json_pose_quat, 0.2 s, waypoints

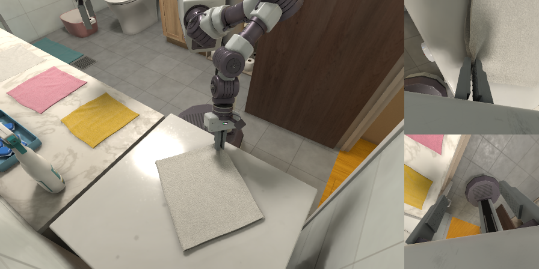R 517 47 1077, 0 0 -100, 0 -100 0, 104. L 95 651 863, 12 40 -91, 96 20 21, 6. Camera 245 1117 1540, -12 -62 -77, -98 18 0
{"right": {"position": [0.517, 0.047, 1.077], "rotation": [0.001, 1.000, 0.000, -0.001], "gripper": 0.104}, "left": {"position": [0.095, 0.651, 0.863], "rotation": [0.080, -0.602, -0.769, -0.199], "gripper": 0.006}}

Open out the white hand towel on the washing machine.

{"right": {"rotation": [0.001, 1.000, 0.000, 0.000]}, "left": {"position": [0.071, 0.656, 0.863], "rotation": [0.074, -0.639, -0.739, -0.201], "gripper": 0.005}}
